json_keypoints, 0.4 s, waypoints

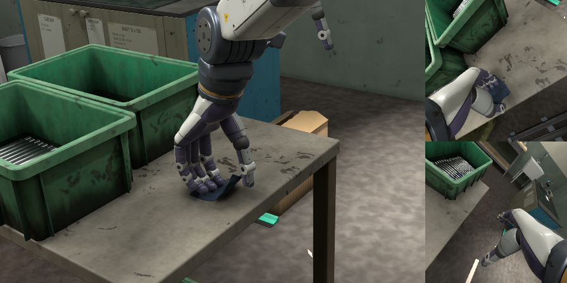R 623 49 913, 0 0 -100, 100 0 0, 96, tips 15 -12 123, 21 106 124, 4 106 125, -13 107 122, -28 104 102. L 541 375 805, -35 2 -94, -94 4 35, 47, tips 15 -16 124, 21 -78 125, 4 -78 125, -13 -78 122, -28 -80 109. Camera 74 962 1223, 58 -69 -43, -78 -62 -7
{"right": {"points": [622.6, 48.9, 1032.6, 564.5, 48.9, 912.6, 680.5, 48.9, 912.6], "thumb": [14.9, -12.0, 123.1], "index": [21.1, 105.6, 124.2], "middle": [3.9, 106.3, 125.3], "ring": [-12.6, 106.7, 121.6], "little": [-28.2, 104.3, 102.2]}, "left": {"points": [583.5, 372.8, 917.4, 509.8, 376.0, 816.9, 572.8, 373.3, 793.3], "thumb": [15.4, -15.6, 123.9], "index": [20.8, -77.9, 125.0], "middle": [4.0, -78.0, 125.0], "ring": [-12.6, -78.4, 121.8], "little": [-27.7, -80.5, 109.3]}}

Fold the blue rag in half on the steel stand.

{"right": {"points": [623.0, 49.1, 1032.3, 564.9, 49.1, 912.3, 680.9, 49.1, 912.3]}, "left": {"points": [553.0, 374.6, 922.7, 484.2, 372.1, 811.9, 585.0, 376.5, 796.2], "thumb": [15.4, -1.6, 123.9], "index": [21.7, -103.6, 123.5], "middle": [3.9, -95.1, 125.6], "ring": [-12.6, -92.4, 121.8], "little": [-27.1, -92.5, 108.1]}}
